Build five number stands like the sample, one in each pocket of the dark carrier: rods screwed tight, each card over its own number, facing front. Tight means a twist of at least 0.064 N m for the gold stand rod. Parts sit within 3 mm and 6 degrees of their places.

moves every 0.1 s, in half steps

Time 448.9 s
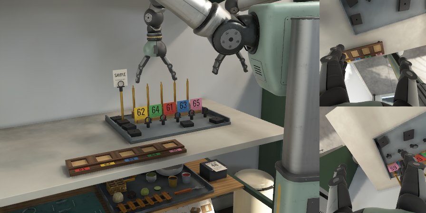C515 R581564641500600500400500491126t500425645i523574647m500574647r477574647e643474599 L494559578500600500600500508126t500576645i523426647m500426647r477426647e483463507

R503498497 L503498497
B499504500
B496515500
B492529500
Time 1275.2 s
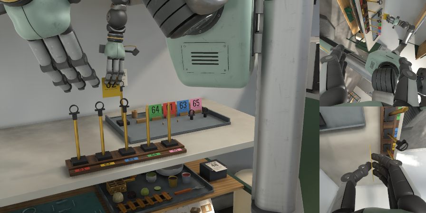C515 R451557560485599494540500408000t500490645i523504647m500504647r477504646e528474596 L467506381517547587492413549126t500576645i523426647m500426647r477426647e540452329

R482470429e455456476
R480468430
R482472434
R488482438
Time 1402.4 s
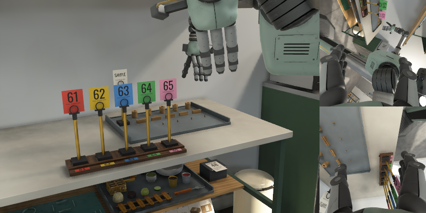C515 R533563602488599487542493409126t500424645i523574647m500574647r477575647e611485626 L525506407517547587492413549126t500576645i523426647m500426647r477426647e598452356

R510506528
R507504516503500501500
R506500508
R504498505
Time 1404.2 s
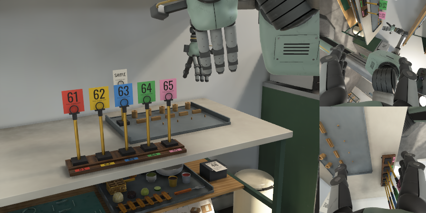C515 R534564606488599489542495409126t500424645i523574647m500574647r477575647e613486626 L525506407517547587492413549126t500576645i523426647m500426647r477426647e598452356

hold
hold
hold
hold
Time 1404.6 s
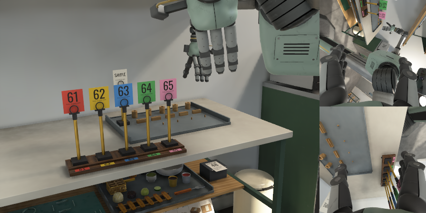C515 R534564606488599489542495409126t500424645i523574647m500574647r477575647e613486626 L525506407517547587492413549126t500576645i523426647m500426647r477426647e598452356

done
